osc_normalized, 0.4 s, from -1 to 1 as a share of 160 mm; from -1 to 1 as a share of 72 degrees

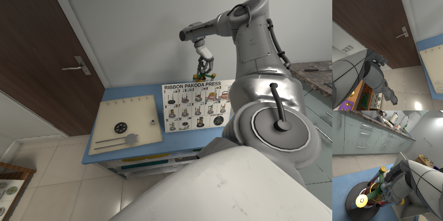R 540 -651 234, 0 0 -100, -99 -11 0, 36, tips 14 24 134, 25 77 136, 7 76 135, -11 43 70. L 583 313 465, 0 0 -100, -100 0 0, 104, tips 9 10 133, 25 -112 135, 7 -113 135, -11 -113 131. Base. Head -35 50. Camera 119 -45 641, 52 -37 -77, -57 -82 0

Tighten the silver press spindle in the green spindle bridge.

[-0.003, -0.007, 0.000, -0.003, -0.002, 0.623, 0.30, 0.000, 0.000, 0.000, 0.000, 0.000, 0.000, 0.000, 0.000, 0.000, 0.000, 0.000, 0.000, -0.003, 0.001, 0.001, 0.000, 0.000, 0.000, -1.00, 0.000, 0.000, 0.000, 0.000, 0.000, 0.000, 0.000, 0.000, 0.000, 0.000, 0.000, 0.000, 0.000, 0.000, 0.000, 0.000, 0.000]
